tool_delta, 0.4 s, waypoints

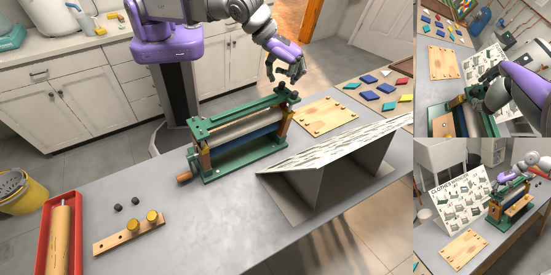R 205 325 496, 7 100 -3, 94 -8 -34, 42, tips 15 19 122, 24 76 123, 6 76 123, -9 31 78, -18 32 70. Base. Camera 586, -6 76 65, 100 7 0

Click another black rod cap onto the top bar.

R452467471502500507499t500500500i500500500m500501500r500500500l500500501
